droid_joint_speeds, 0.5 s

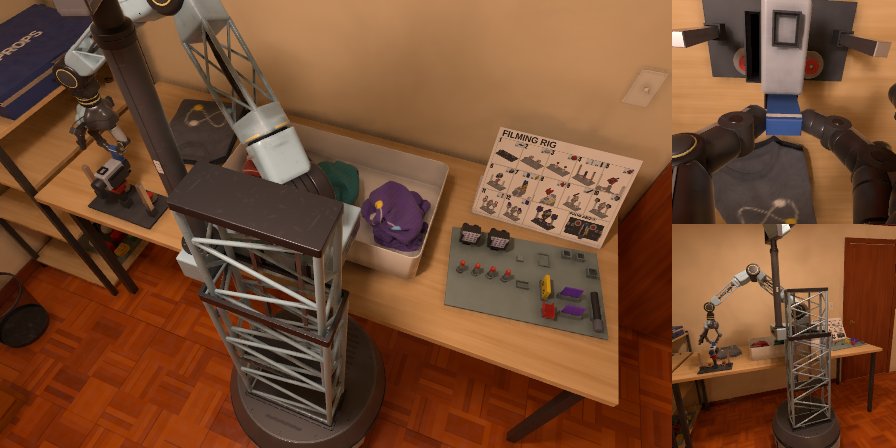R joints -56 44 32 93 -28 48 11, 204 716 233, -1 4 -100, 2 100 4, 24, tips 0 -25 175, 30 95 176, 0 22 178, -30 94 176. Torso joints 579. Base. Camera -507 -310 1181, 57 22 -79, 36 -93 0

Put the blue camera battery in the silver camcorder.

[0.00, 0.00, -0.01, 0.02, -0.01, -0.02, 0.01, 0.94, 0.000, 0.000, 0.000, 0.000, 0.000, 0.000, 0.000, 0.000, 0.000, 0.000, 0.000, 0.000, 0.000, 0.000, 0.000, 0.000]
